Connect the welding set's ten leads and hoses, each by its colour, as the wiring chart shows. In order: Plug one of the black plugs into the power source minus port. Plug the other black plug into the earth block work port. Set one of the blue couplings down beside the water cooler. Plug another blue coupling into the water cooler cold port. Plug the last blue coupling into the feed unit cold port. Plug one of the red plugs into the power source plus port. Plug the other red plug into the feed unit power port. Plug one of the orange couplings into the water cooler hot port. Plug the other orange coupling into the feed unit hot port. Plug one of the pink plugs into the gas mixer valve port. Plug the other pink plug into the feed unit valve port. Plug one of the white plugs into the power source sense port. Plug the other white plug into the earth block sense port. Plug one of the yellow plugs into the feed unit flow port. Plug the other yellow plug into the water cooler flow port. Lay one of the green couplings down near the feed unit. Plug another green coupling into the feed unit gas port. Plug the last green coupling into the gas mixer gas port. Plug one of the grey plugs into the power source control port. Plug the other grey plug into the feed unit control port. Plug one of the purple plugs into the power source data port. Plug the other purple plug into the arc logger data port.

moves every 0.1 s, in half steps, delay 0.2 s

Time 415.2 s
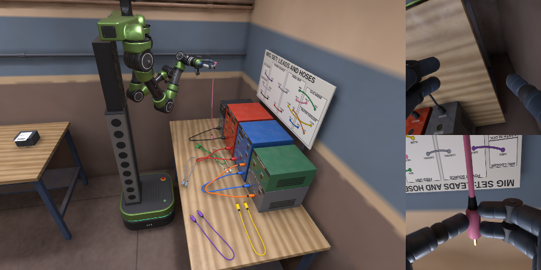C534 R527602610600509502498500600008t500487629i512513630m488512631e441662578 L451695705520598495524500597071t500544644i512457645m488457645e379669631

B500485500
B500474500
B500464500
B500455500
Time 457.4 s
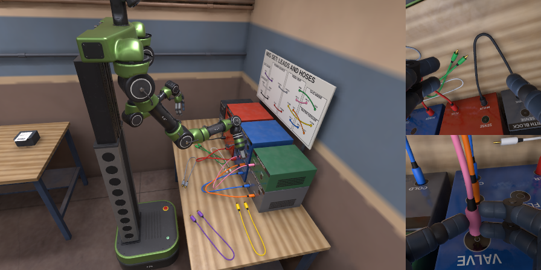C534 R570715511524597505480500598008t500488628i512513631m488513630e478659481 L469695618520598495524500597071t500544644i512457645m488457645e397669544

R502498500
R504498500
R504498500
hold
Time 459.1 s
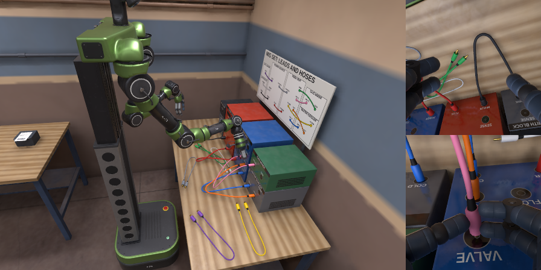C534 R571715511524597505480500598008t500488628i512513630m488513630e480658481 L469695618520598495524500597071t500544644i512457645m488457645e397669544

Rt500497500i500503500m500503500
Rt500496500i500504499m500504500
Rm500504500
Rt500497501i500503500
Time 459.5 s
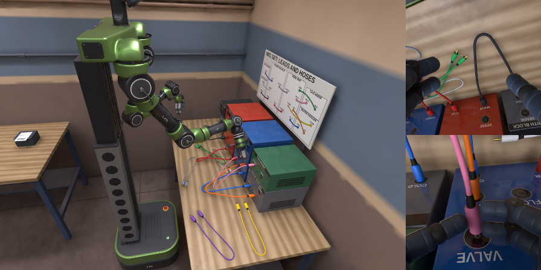C534 R571715511524597505480500598014t500485628i512515631m488515630e480658481 L469695618520598495524500597071t500544644i512457645m488457645e397669544

Rt500497501
R498500500498500502500
R496504500498500508500
R496506500497502512500
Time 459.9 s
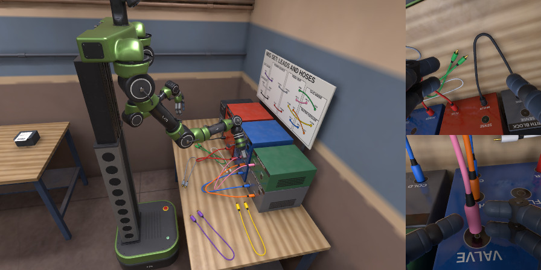C534 R571715511524597505480500598020t500481629i512518631m488518630e480658481 L469695618520598495524500597071t500544644i512457645m488457645e397669544

R498508500497502514500
R498506500499502512500
hold
R498500498500500504500
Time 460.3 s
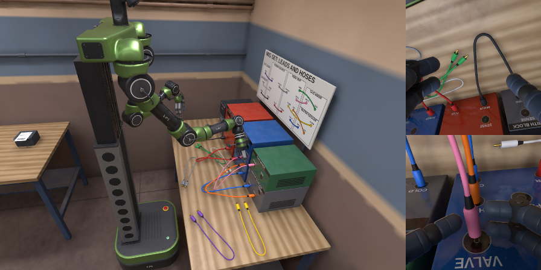C534 R571716512517598503481500598020t500481629i512518631m488518630e483655483 L469695618520598495524500597071t500544644i512457645m488457645e397669544

R498498498
hold
Ri500499500m500499500
Rt500505500i500495500m500495500
hold
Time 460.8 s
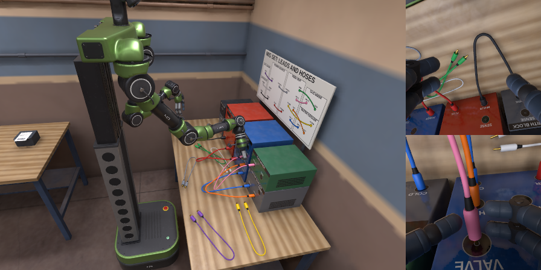C534 R570716512516599503481500598020t500481629i512518631m488518630e484655483 L469695618520598495524500597071t500544644i512457645m488457645e397669544

Ri500495500m500495500
Rt500505500i500495500m500495500
Rt500499500i500495500m500500501
Rt500501500i500499500m500499500
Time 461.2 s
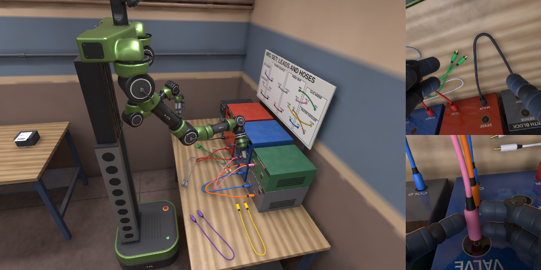C534 R570716512516599503480500598011t500485629i512513631m488514631e484655483 L469695618520598495524500597071t500544644i512457645m488457645e397669544

Rt500507495i500495496m500495496
Rt500514491i500491494m500490494
Rt500517487i500488492m500487492
Rt500515489
